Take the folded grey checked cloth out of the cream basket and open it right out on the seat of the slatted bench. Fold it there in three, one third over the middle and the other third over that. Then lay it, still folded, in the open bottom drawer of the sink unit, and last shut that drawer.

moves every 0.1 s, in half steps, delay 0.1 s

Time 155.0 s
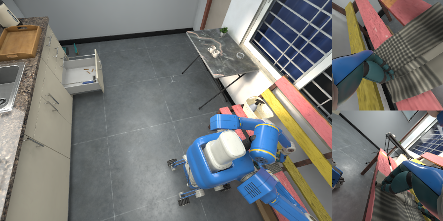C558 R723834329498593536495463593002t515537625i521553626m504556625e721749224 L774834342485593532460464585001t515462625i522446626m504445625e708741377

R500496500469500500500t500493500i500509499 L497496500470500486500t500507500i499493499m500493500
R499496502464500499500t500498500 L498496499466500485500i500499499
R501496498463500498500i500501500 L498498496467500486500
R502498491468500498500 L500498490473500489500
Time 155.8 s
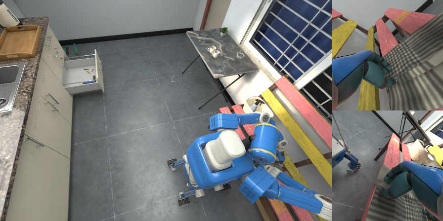C558 R724834325500600501495499600026t515526624i521568626m504567625e732724245 L775834338500600501458499591026t515474625i522433625m504433625e706744395

R507498467 L507498467
R508498468 L505498468
R508498468 L505496468
R509492464500498500500 L508490465500498500500
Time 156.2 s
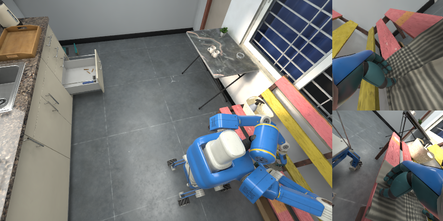C558 R726835318500600500494500600026t515526624i521568626m504567625e730722241 L776835331500600500457500590026t515474625i522433625m504433625e707746389

R510484459 L510484459
R513478456500498500500 L511478455500496500500
R515474453498496499500 L509474451
R518474453498496499500e479464485 L509472451498496499500
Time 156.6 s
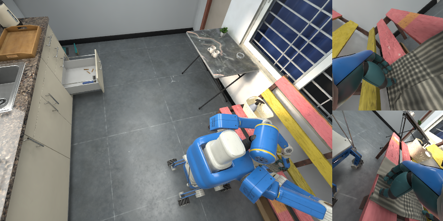C558 R729832308500600501493499600026t515526624i521568626m504567625e726717238 L779832322499600500456500590026t515474625i522433625m504433625e707747381

R515474456500496500500e474480471 L509474454
R508484471499498502500e482492478 L506482471
Re495498493 L500490490
hold
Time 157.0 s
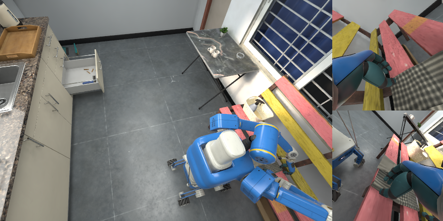C558 R732828300500600501491499600026t515526624i521568626m504567625e721712233 L781828314500600500455500589026t515474625i522433625m504433625e707747373

hold
R497510503 L496510505501502498500
R498522506498498499500 L495524509501504498500
R497530507 L496532512500506500500
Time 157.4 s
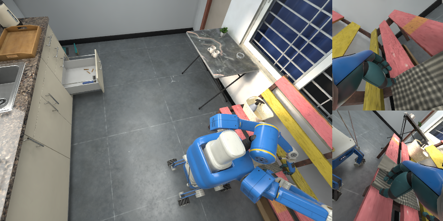C558 R732829300500600500491500600026t515526624i521568626m504567625e722713233 L781829314500600500455500589026t515474625i522433625m504433625e707747373

R498528509500498500500 L496530512500506500500
R499522504501498498500 L497522507
R499514502 L497514503
R499508502 L497510500
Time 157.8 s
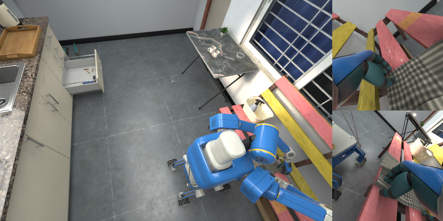C558 R732835301500600500489500599026t515526624i521568626m504567625e725718234 L781835315500600500458500591026t515474625i522433625m504433625e706754372

R499506502 L497508500
L496506502e497520497
R498504499
hold
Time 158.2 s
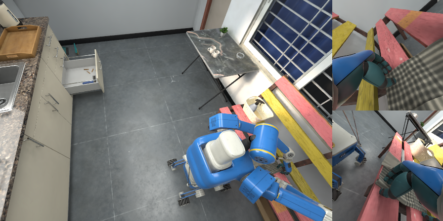C558 R732836301501600500489500599026t515526624i521567625m504567625e725720234 L781836315500600500458500591026t515474625i522433625m504433625e706756371

hold
R499504502t500505500i500495500m500495500 L496506505t500494500i500505500m500505500
R499504504 L495506506
R499504507t500506500i500495500m500495500 L495506509i500505500m500506500
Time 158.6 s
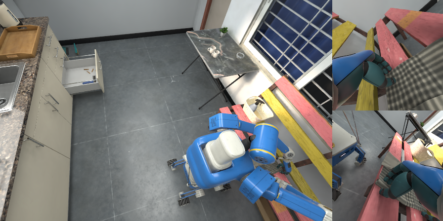C558 R732836302501600500489500599023t515527625i521565626m504565625e725720234 L781836316500600500458500591022t515472624i522435625m504435626e706756372

R499504507t501506500i500495500m500495500 L494506508t500495500i500505500m500506500
R498506509t501507499i500495500m500495500 L494506508t500495500i500505500m500506500
R498506509t501509499i500495500m500495500 L494506508t500496500i500505500m500506500
R500506510t501510499i500494500m500495500 L495506509t500496500i500506500m500506500
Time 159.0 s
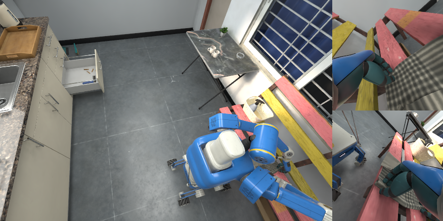C558 R731836303501600500489500599017t515527625i521559626m504559625e726720235 L780836317500600500458500591011t515466624i522440626m504441626e706755374

R498506509i500495500m500495500 L495506509t500496500i500506500m500506500
Rt500508499i500495500m500495500 Lt500496500i499507499m500506499
Rt500509499i500494499m500495500 Lt500495500i499508499m500506499
Rt500510499i500494499m500495500 Lt500495500i500507498m500506499
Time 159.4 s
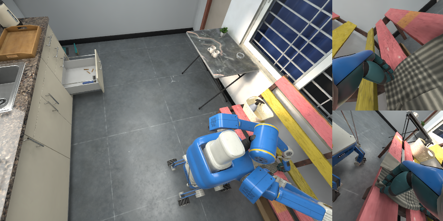C558 R731836304501600499489501599005t515532626i521553626m504553626e726720236 L780836318500600500458500591000t515462625i521447626m504449626e706754376

Rt500510499i500495499m500495500 Lt500499500i500505499m500503500
Rt500511498 Lt500494498i499506498m500503498
Rt500513498 Lt501489496i499509497m501505497
Ri500499500 Lt501488496i499509497
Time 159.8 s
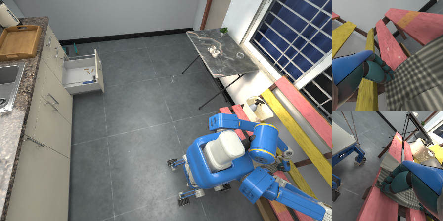C558 R731836304501600499489501599000t515535626i521549625m504548626e726720236 L780836318500600500458500591000t515461625i521448626m504450626e706754376

R500504503t501513496i500497498m500497498 L497504503
R498492506502502501500t502517494i499493497m500495497 L498492506m500505498
R494478511t502517494i499493497 L498478509
R493466515500502503500m501496498 L497466513
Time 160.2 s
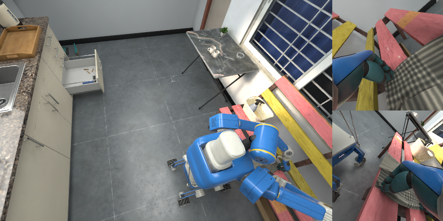C558 R731835305500600500490500599000t514536626i521547625m503547625e726719237 L780836319500600500458500591000t515461625i522449626m504451626e707754377

R490462518497502500500 L495460516497500497500
R491466521496502499500 L492464519494500498500
R494468521496500499500 L494468521
R497480513 L494478513497500500500
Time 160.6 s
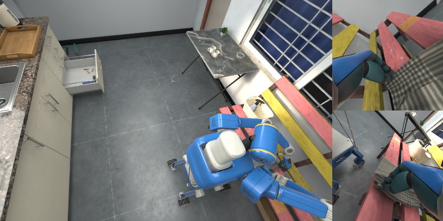C558 R730829308500600498491502600000t514536626i521547624m504547625e726713240 L779830322501600498458502591000t515461625i522449626m504451626e707747384

R498490506
R497498500499500502500
hold
hold
